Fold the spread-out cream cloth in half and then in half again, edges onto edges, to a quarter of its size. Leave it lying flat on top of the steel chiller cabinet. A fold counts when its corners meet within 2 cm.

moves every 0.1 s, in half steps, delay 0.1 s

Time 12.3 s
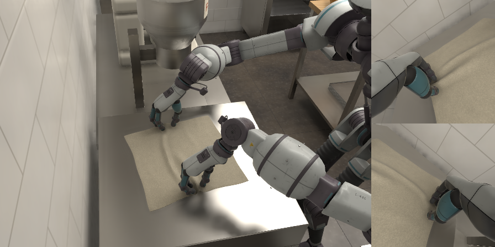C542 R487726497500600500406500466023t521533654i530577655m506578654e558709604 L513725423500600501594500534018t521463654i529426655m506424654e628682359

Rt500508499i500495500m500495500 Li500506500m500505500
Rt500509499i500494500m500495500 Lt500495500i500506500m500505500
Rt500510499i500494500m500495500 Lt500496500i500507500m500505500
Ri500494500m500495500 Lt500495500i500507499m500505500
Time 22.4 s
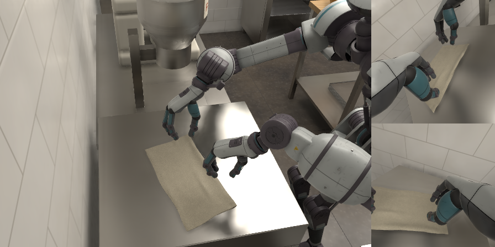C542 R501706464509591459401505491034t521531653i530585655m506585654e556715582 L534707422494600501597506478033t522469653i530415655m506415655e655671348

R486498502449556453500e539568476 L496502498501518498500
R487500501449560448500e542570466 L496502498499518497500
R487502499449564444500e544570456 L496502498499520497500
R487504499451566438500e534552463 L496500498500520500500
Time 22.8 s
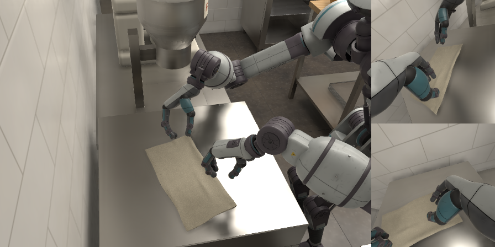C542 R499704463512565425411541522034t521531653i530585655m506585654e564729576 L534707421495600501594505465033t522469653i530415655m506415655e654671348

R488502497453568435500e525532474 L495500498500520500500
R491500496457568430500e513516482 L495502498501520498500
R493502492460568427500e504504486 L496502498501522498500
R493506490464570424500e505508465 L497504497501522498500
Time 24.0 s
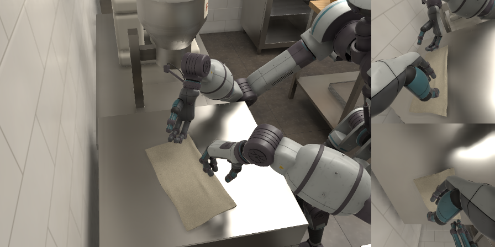C542 R492703460460525412521596518034t521531653i530585655m506585654e570736559 L532708420497600501578503438033t522469653i530415655m506415655e651672349

hold
Re497498507
Re484484535
Re469468563
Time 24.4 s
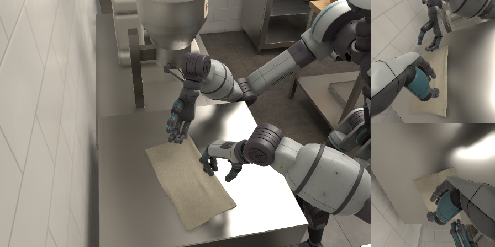C542 R493704460460525412521596518034t521531653i530585655m506585654e569735562 L532708420497600501578503438033t522469653i530415655m506415655e651672349

Re464456576
Re465452577
Re464446574 L500500500
R500500500e466442570
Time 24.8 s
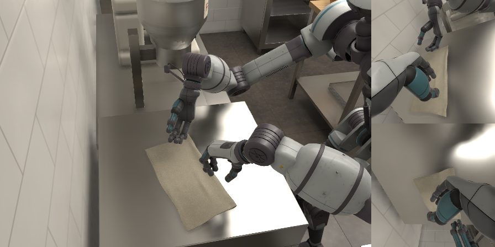C542 R492703460459525412520596518034t521531653i530585655m506585654e562725577 L532708420497600501579503438033t522469653i530415655m506415655e651672349

Re468438567
Re469432563
R501500503e471430559
Re473428554
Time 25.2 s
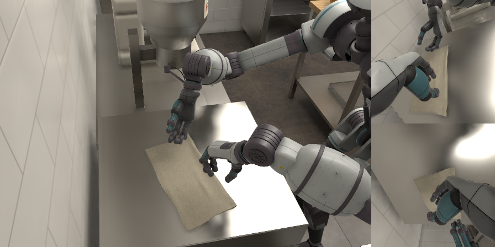C542 R492703460459525412521596518034t521531653i530585655m506585654e556712589 L532708420497600501579503438033t522469653i530415655m506415655e651672349

Re475426550
Re478424545
R499502502e486444531
Re493472515
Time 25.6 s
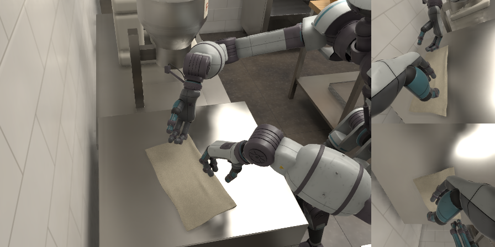C542 R492703460459524412520596517034t521531653i530585655m506585654e552699598 L532708420497600501579503438033t522469653i530415655m506415655e651672349

hold
hold
hold
R499500493495516478500 L500500500500504500500
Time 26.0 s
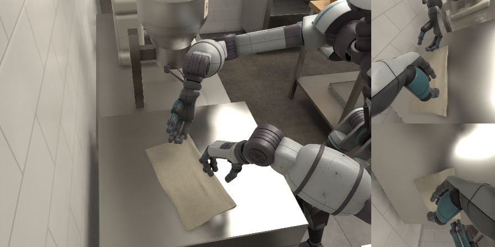C542 R492703460460525412521596518034t521531653i530585655m506585654e552698598 L532708420497600501579503438033t522469653i530415655m506415655e651672349

R498500486490536454500 L500500500500508500500
R496500480488556433500 L496502498500512500500
R491500481491566423500 L495502498501514498500
R487502481493570418500 L495502498501516498500
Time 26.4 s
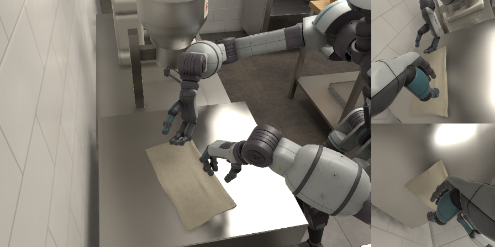C542 R491704458444538426560580495034t521531653i530585655m506585654e550699589 L531708420498600501574503432033t522469653i530415655m506415655e649673349

R483502484498570418500 L496500498499518497500
R483502484503570420500 L496502498498520499500
R483502484508568425500 L496502500498522499500
R481504483512564429500 L496502498501520498500
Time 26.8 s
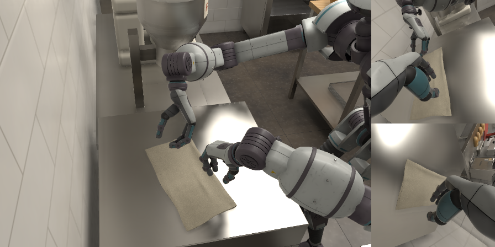C542 R487706456445571455583537458034t521531653i530585655m506585654e547696574 L531708420498600501563502423033t522469653i530415655m506415655e646674350

R481506485513562431500 L495500498501520498500
R480506486515558437500 L495502498498520499500
R481506489517554444500 L496502500498520499500
R481506489518550451500 L498500499498518499500
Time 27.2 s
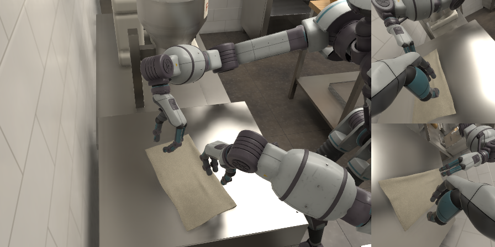C542 R484708454471594482568507427034t521531653i530585655m506585654e545689560 L530709420499600500552501414033t522469653i530415655m506415655e642675352

R483508490518546455500 L498500499500516500500
R485508489517540462500 L498502499501514498500
R488506492517534468500 L496502498499510497500
R493504497511520481500 L498500499498506499500
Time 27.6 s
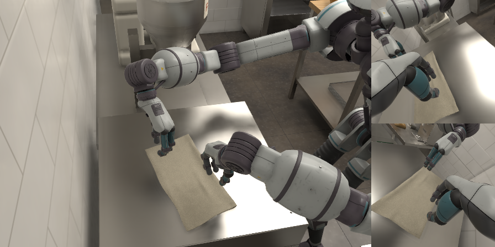C542 R482710453497600499545500411034t521531653i530585655m506585654e545683549 L529709419500600500543500410033t522469653i530415655m506415655e639676353

Le498492499
hold
R500498500499500502500
R500500496 L498502504
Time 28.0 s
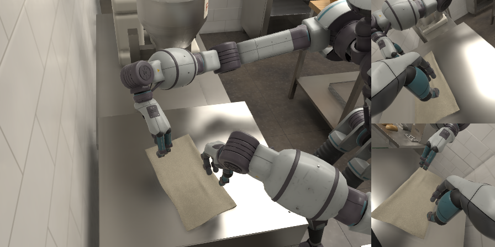C542 R482710453500600500542500409034t521531653i530585655m506585654e545682548 L529709419500600500542500409033t522469653i530415655m506415655e639675353

R507506479 L490508517
R517512462 L483514534
R527518444 L474520552
R531522435499500502500 L468522560
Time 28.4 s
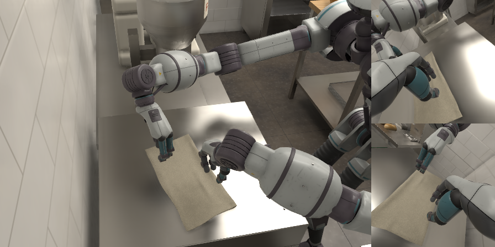C542 R485712446500600500542500409034t521531653i530585655m506585654e546682544 L526711426500600500542500409034t522469653i530415655m506415655e634677355

R533524432 L467524564
R530524433 L468526560e456512524
R526524444 L476526553e465510519
R522526455e504498482 L481526542e473510516
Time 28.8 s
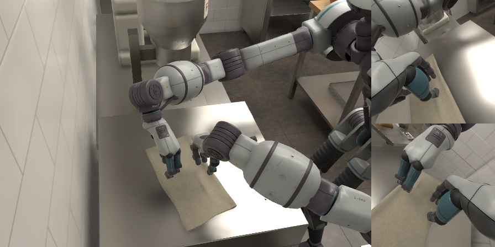C542 R491717433500600500542500409034t521531653i530585655m506585654e548684535 L520716438500600500542500409034t522469653i530415655m506415655e625680360

R513530475e497494501 L491530525
R502526490e496490509 L495530511
R498532499e500504509 L499532502
R500534500e503512503 L500534500
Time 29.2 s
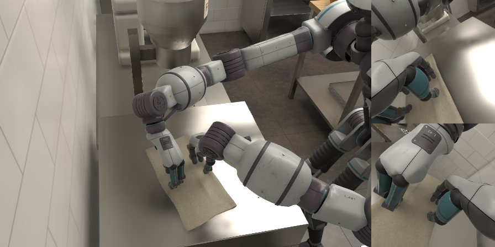C542 R492723429499600500542500409034t521531653i530585655m506585654e548683535 L519723441500600500542500409034t522469653i530415655m506415655e623683361

R500530500 L501530498
R500524500 L501526498
R499520502 L501522498i500499500m500499500
Rt500501500i500498500m500499500 Li500501500m500501500
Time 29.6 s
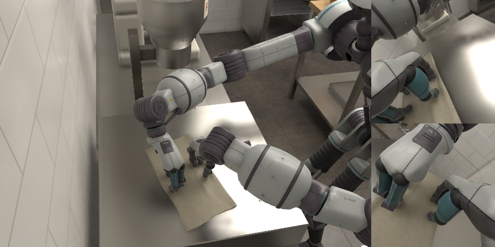C542 R493726430499600499542499409033t521531653i529584654m506585654e548684535 L519725442499600500542501409033t521469653i530416654m506416654e624684362

Rt501504500i500495500m500496500 Lt501496500i500504500m500504500
Rm500496500
Ri500495500m500496500 Li500504500m500504500
Rt500503500i500496500m500496500 Lt500497500i500503500m500504500
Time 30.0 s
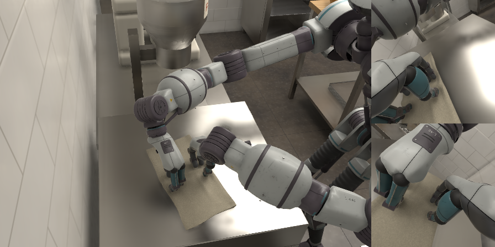C542 R493726430500600499542499409026t521533653i529580654m506580654e548684535 L519725442499600500542501409026t521466653i530420654m506420654e624684362

Rt500503500i501496500m500496500 Lt500497501i500503501m500504501
Ri501496500m500496500 Li500503501m500504501
Rt500504500i500496500m500496500 Lt501496500i500504500m500504500
Rm500496500 L497522497t501494500i500505500m500505500
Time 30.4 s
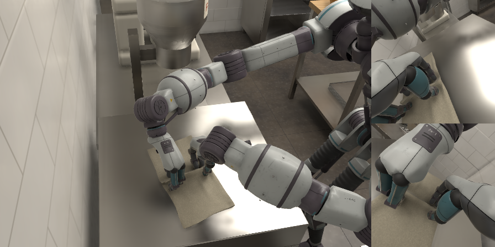C542 R493726430499600500542500409020t521535653i530575654m506575654e548684535 L519725442499600500542500409019t521464653i529424655m506425654e624684362

Rt500504500i500497500m500496500 Lt501494500i500505500m500505500
Rt500505500i500497500m500496500 Lt501495500i500504500m500505500
Ri500497501m500496501 Lt501494500i500504500m500505500
Rt500505500i500497501m500496501 Lt501494500i500504500m500505500
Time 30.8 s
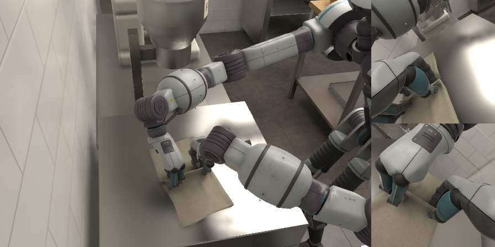C542 R493726430499600500542500409012t521538653i530571654m506570654e548684535 L519725442499600500542500409008t521459653i529430654m506432654e623684362

Rt500505500i500496500m500496500 Lt501500500i500504500m500505500
Rt500505500i500496500m500495500 Li500504500m500505500
Rt500505500i500496500m500495500 Li500504500m500505500
Rt500505500i500496500m500496500 Li501504500
